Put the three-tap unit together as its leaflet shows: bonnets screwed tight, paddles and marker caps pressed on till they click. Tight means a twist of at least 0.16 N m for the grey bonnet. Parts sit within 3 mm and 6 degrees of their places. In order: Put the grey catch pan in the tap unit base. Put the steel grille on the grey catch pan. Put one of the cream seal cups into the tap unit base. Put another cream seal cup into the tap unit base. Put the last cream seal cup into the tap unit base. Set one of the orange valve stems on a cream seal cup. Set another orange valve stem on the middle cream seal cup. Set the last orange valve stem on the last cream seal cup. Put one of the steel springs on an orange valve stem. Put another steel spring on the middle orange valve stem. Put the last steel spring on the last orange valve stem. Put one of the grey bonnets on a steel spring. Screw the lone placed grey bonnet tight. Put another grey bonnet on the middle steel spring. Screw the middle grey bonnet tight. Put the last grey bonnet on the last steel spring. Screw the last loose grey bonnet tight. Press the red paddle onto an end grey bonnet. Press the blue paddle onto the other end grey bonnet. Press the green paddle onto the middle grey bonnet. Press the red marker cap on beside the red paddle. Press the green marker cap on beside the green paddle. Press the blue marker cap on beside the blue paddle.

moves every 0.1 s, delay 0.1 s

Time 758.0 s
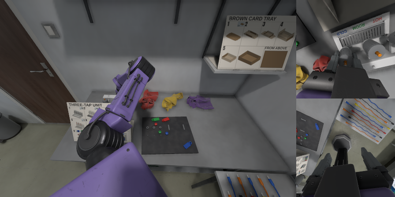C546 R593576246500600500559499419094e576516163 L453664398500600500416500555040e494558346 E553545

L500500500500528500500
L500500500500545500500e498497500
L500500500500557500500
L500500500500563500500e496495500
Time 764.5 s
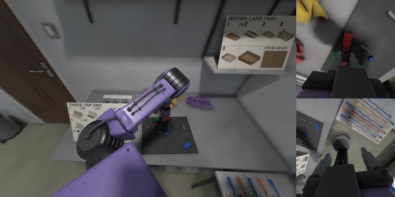C546 R593576246500600499559499419094e576516163 L531682371499600499537500407028e523558324 E553545

hold
L499511501500499500500
L499522502
L499527501500499500500
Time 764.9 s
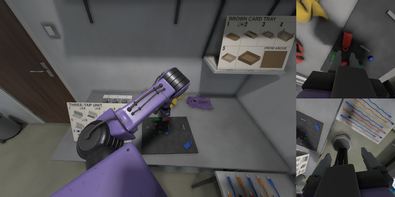C546 R593576246500600500559499419094e576516164 L531683371499600500537500407028e523559324 E553545

L500522500
L500515499
L500509500
L500504500
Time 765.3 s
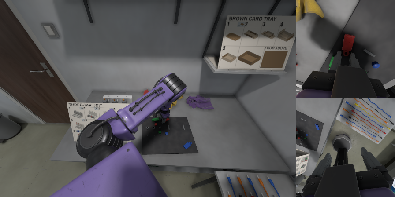C546 R593576246500600499559499419094e576516163 L531691371499600499538500407028e523566326 E553545

L499502500
hold
hold
hold
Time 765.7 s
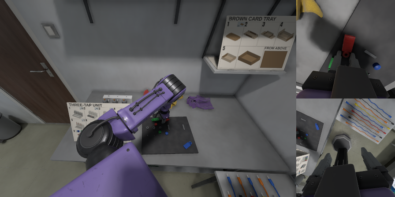C546 R593576246500600500559499419094e576516163 L531692372499600499538500407028e523567327 E553545

L500500500500500500483
hold
L500500500
hold
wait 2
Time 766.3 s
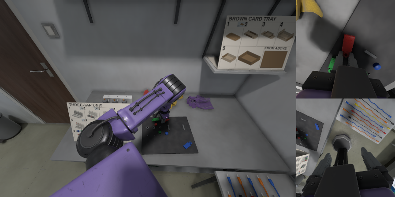C546 R593576246500600499559499419094e576516163 L530693371499600499538500407020e523567327 E553545

L499485501500498500500
L496470504500495500500e500476493
L487452511500485500500e497464492
L476444517500474500500e493461493
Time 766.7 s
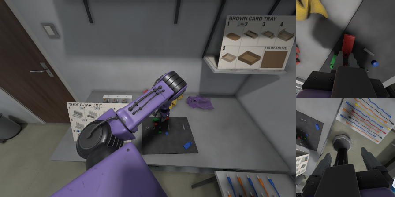C546 R593576246500600499559499419094e576515163 L530686372500600500541500409020e523563326 E553545

L466445525500462500500e488466499
L459454529500454500500e486476504
L455463531499449500500e485485508
L452469531499446500500e485491511
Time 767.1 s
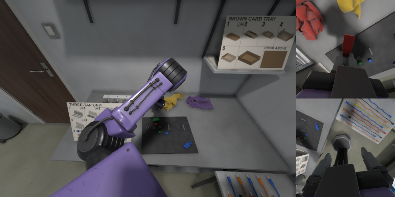C546 R593576246500600500559499419094e576516164 L518667381500600500579500438020e519551325 E553545

L451474529500445500500e485495512
L450477526500445500500e484496513
L450481524500444500500e484499514
L449483523500443501500e483502516
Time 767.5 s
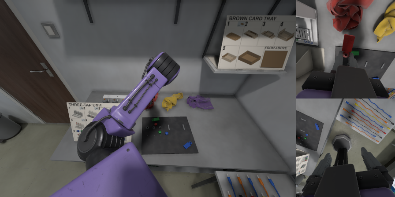C546 R593576246500600499559499419094e576516163 L500658391501600499600499503020e513548329 E553545

L447485521500443501500e482503516
L446486519500443500500e480503516
L445487516500443500500e479505517
L444489515500442500500
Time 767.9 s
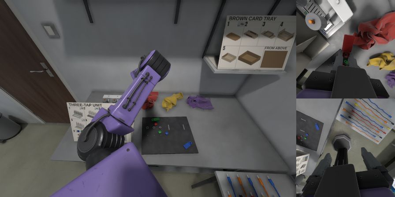C546 R593576246500600499559499419094e576516163 L481652399501600499573500568020e507548335 E553545

L443491513500442501500
L442494512501442501500
L442496509501443501500e474509516
L443496507501443500500e474511515
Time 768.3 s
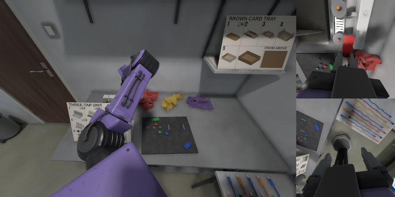C546 R593576246500600500559499419094e576516163 L461649404500600500509500600020e498550341 E553545

L443497503500443500500
L442498500500443500500
L440499498500443500500
L440501496500444500500e467511510
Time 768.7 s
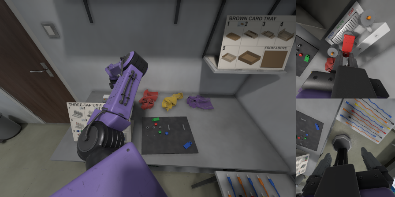C546 R593576246500600500559499419094e576516163 L440648405501600500441500581020e487554347 E553545

L442502493500446501500e469513509
L449503492500452501500e473513507
L461503493500462501500e478509504
L473503495501473501500
